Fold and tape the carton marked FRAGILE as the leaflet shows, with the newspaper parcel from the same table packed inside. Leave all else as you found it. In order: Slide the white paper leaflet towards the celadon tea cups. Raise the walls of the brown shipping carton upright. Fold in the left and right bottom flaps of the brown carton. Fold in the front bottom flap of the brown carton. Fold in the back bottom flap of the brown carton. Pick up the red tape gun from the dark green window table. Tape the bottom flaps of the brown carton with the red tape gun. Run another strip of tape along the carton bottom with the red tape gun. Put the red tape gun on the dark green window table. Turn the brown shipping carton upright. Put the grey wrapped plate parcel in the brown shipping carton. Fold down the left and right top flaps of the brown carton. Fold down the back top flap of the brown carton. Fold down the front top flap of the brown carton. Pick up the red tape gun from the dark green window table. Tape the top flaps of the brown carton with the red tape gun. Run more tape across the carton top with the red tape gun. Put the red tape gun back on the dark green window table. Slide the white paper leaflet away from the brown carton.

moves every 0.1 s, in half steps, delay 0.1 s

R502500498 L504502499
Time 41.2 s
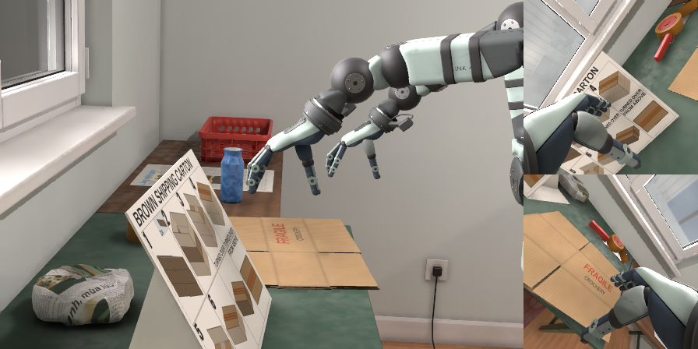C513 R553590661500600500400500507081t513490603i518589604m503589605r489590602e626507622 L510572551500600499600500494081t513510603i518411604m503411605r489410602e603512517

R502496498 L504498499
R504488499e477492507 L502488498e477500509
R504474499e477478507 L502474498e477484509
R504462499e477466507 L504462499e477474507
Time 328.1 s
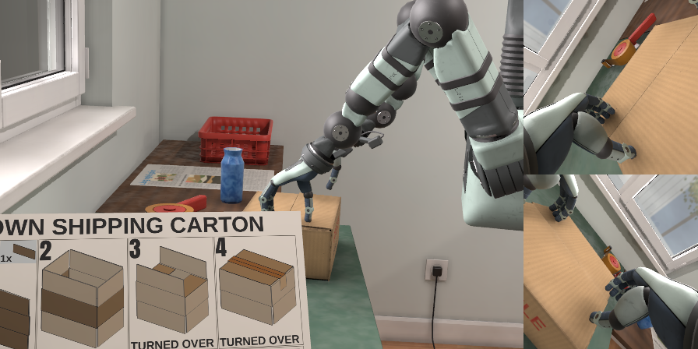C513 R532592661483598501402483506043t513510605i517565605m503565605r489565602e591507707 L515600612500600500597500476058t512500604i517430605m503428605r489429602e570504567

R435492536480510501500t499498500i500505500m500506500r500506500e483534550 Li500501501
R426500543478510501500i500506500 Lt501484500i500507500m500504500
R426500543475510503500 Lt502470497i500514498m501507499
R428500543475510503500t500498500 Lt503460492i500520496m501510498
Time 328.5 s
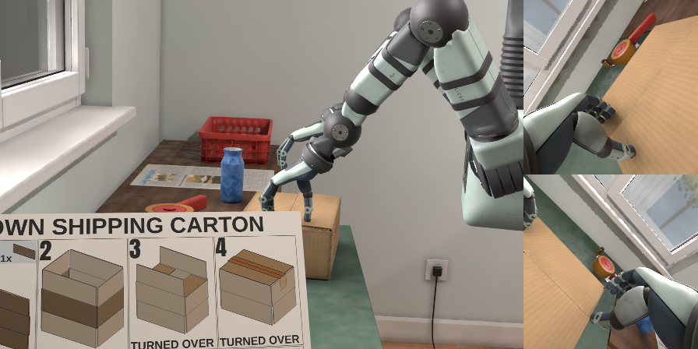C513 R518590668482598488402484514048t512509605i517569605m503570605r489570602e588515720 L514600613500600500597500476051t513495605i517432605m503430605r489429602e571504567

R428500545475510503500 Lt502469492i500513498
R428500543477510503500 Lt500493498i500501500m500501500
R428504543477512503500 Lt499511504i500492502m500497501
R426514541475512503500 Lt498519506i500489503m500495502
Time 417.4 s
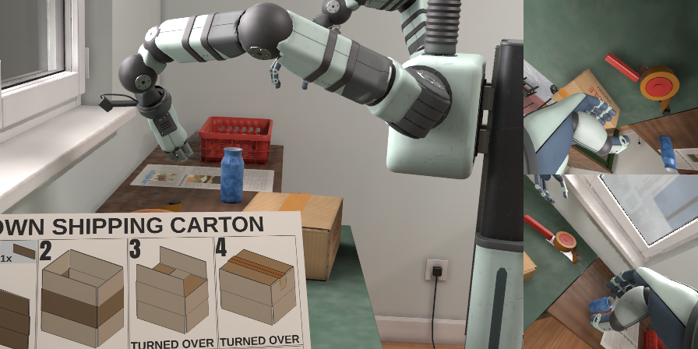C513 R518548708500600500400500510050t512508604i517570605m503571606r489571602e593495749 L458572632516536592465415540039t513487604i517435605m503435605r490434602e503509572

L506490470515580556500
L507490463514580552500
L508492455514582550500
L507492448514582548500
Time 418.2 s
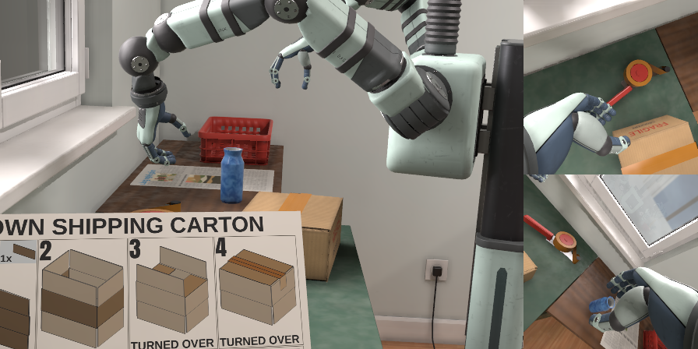C513 R518548708500600500400500510050t512508604i517570605m503571606r489571602e593495749 L461569610572558539565424494040t513487604i517435605m503435605r490434602e512495572

L497480429509580537500
L493478427506580535500
L492478424504578533500
L490476424504576533500
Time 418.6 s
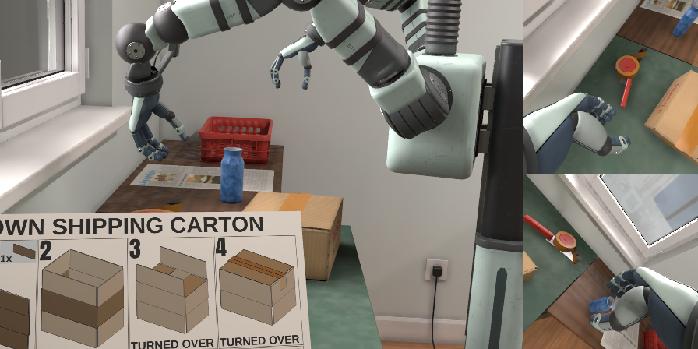C513 R518548708500600500400500510050t512508604i517570605m503571606r489571602e593495749 L460564593565576500566445449040t513487604i517435605m503435605r490434602e516491571

L486476422504574531500
L486474424500572528500
L487468428499572526500
L489464432499568524500
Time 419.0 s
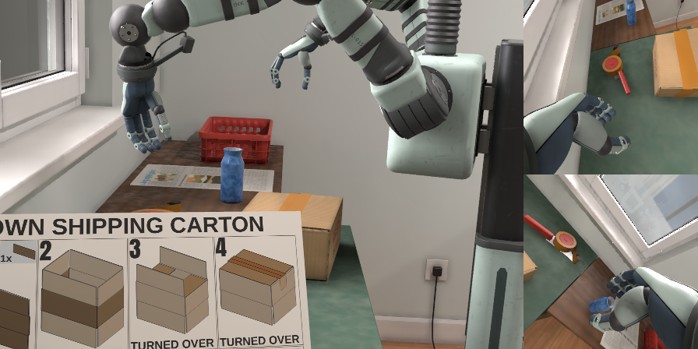C513 R518548708500600500400500510050t512508604i517570605m503571606r489571602e593495749 L456559575537589473539458418040t513487604i517435605m503435605r490434602e518489570

L492464433497564522500
L496464435497562520500
L497466441496558518500
L497478459496540514500
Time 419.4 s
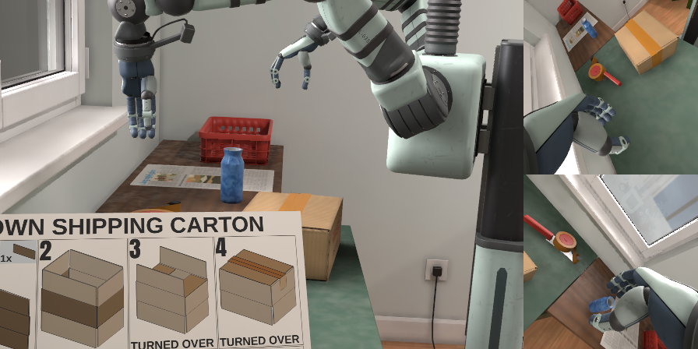C513 R518548708500600500400500510050t512508604i517570605m503571606r489571602e593495749 L454551560505592461503461408040t513487604i517435605m503435605r490434602e520488567

L498490486497518506500
hold
L499500504
hold
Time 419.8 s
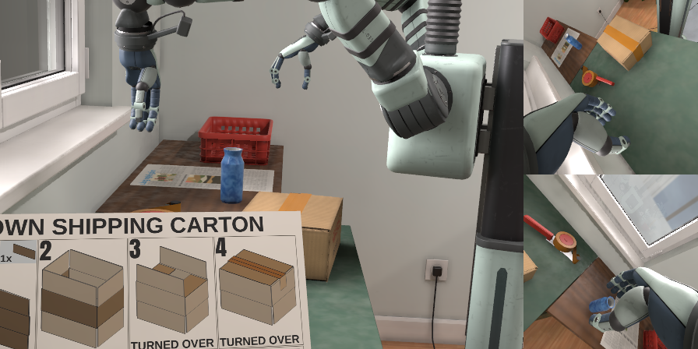C513 R518548708500600500400500510050t512508604i517570605m503571606r489571602e593495749 L454549556496591459492459409040t513487604i517435605m503435605r490434602e521488567

B499503501
B497512502
B494523504
B491534507
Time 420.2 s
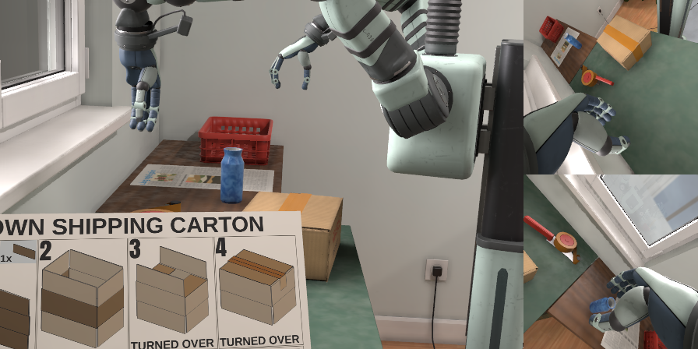C513 R518548706500600500400500509050t512508604i517570605m503571606r489571602e592495744 L454548553496591459492459409040t513487604i517435605m503435605r490434602e521489561

B488544509
B486551510
B484556511
B484558511
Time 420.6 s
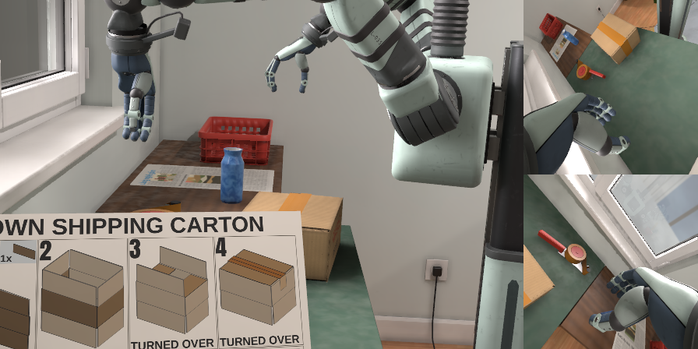C513 R515548682500600500400500506050t512508604i517570605m503571606r489571602e588494721 L455549528498591459495459409040t513487604i517435605m503435605r490434602e522489536

B484558511
B484556511
B485552510
B488545509
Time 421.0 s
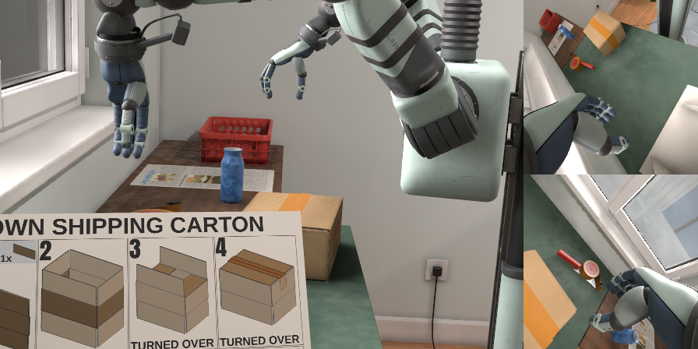C513 R513548653500600500400500503050t512508604i517570605m503571606r489571602e585494695 L458549497499591459498459409040t513487604i517435605m503435605r490434602e525488508

B490536507
B493526505
B496514503
hold
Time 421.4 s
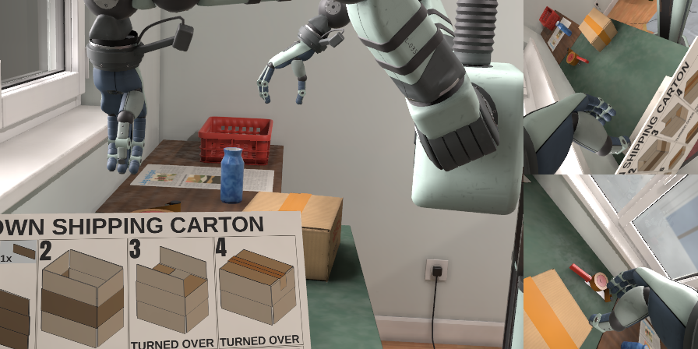C513 R512548636500600500400500501050t512508604i517570605m503571606r489571602e583495683 L460549479500591459500459409040t513487604i517435605m503435605r490434602e527488495

hold
hold
hold
hold
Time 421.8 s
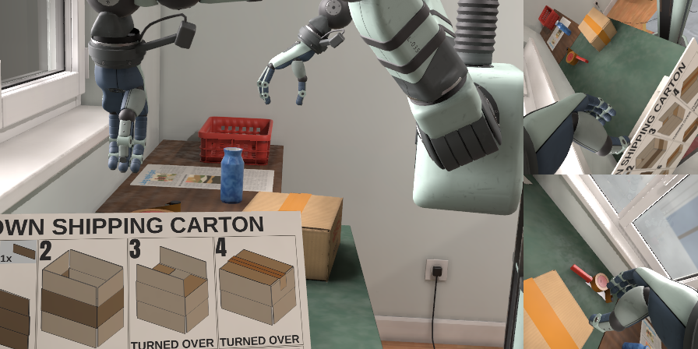C513 R512548637500600500400500501050t512508604i517570605m503571606r489571602e583494682 L461548480500591459500459409040t513487604i517435605m503435605r490434602e527488495

hold
hold
hold
L507520491
